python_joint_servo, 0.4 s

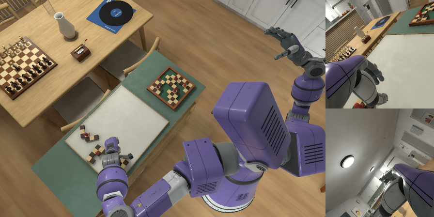R joints 39 42 17 120 -74 50 -120, 414 -199 545, 0 99 16, 97 -4 24, 96, tips 15 -12 123, 21 106 124, 4 106 125, -13 107 122. L joints 76 125 -106 117 77 -13 13, 198 534 106, -1 -1 -100, -98 -22 1, 29, tips 15 -25 125, 24 -69 125, 7 -69 126, -10 -40 66. Torso joints 515. Base. Camera 5 338 1134, 34 -8 -94, -18 -98 2
right.servo_j([0.685, 0.734, 0.291, 2.094, -1.297, 0.870, -2.086])
right.gripper.move(0.096)
right.move_thumb(0.015, -0.012, 0.123)
right.move_index(0.021, 0.106, 0.124)
right.move_middle(0.004, 0.106, 0.125)
right.move_ring(-0.013, 0.107, 0.122)
left.servo_j([1.331, 2.174, -1.847, 2.040, 1.350, -0.231, 0.220])
left.gripper.move(0.029)
left.move_thumb(0.015, -0.025, 0.125)
left.move_index(0.024, -0.069, 0.125)
left.move_middle(0.007, -0.069, 0.126)
left.move_ring(-0.010, -0.040, 0.066)
torso.move(0.515)
base.move(0.000, 0.000, 0.000)

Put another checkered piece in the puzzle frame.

right.servo_j([0.683, 0.732, 0.290, 2.092, -1.297, 0.870, -2.089])
left.servo_j([1.611, 2.275, -1.999, 1.906, 1.929, -0.402, -0.621])
left.gripper.move(0.030)
left.move_thumb(0.015, -0.024, 0.124)
left.move_index(0.024, -0.070, 0.126)
left.move_middle(0.007, -0.069, 0.125)
left.move_ring(-0.010, -0.040, 0.065)
